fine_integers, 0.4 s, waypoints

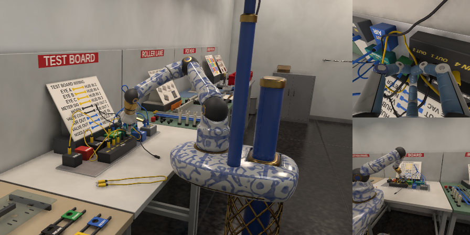R 566 -167 99, 32 -42 -85, 44 86 -26, 0, tips 0 -7 134, 6 4 130, -6 9 136. Base. Camera -198 1274 597, 31 -92 -25, -94 -33 5
56595,-16735,9905,5369,26285,-4975,34,0,-686,13383,603,358,12997,-576,894,13558,0,0,0

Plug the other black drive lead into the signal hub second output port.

56559,-16768,8094,5405,26562,-4813,557,0,910,12095,-670,-429,11897,1298,-739,11559,3,3,0
